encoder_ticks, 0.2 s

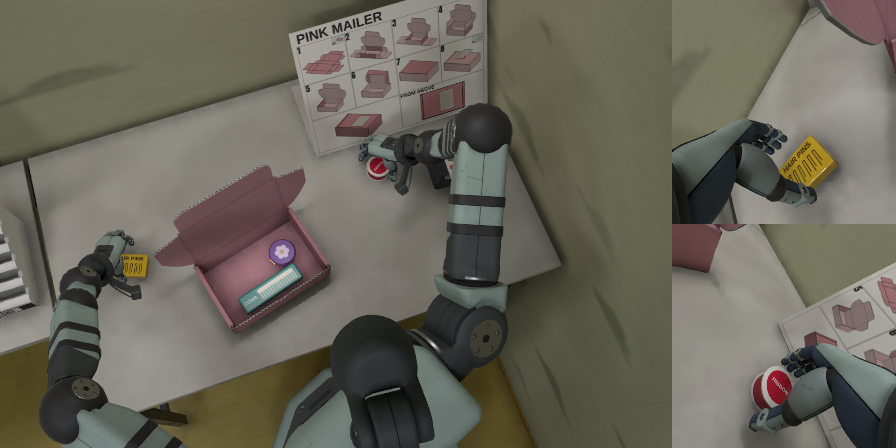R joints 129 38 -27 105 -32 4 -50, 454 -405 826, -2 8 -100, 98 18 0, 72, tips 13 -3 104, 18 81 105, 3 82 105, -11 82 102. L joints 106 19 31 70 4 -17 -61, 637 137 843, 0 0 -100, -74 68 0, 66, tips 13 0 105, 18 -79 105, 3 -79 105, -11 -80 102. Torso joints 712. Base. Camera 75 55 2143, 24 -22 -95, -66 -75 0
3521,2477,1745,3241,1682,2092,1475,72,13,-3,104,18,81,105,3,82,105,-11,82,102,3250,2268,2402,2840,2092,1858,1357,66,13,0,105,18,-79,105,3,-79,105,-11,-80,102,712,0,0,2048

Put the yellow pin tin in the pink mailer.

3521,2477,1745,3241,1682,2092,1475,72,13,-3,104,18,81,105,3,81,105,-10,81,102,3242,2268,2401,2839,2088,1865,1355,67,13,1,105,18,-80,105,3,-80,105,-11,-80,102,712,0,0,2048
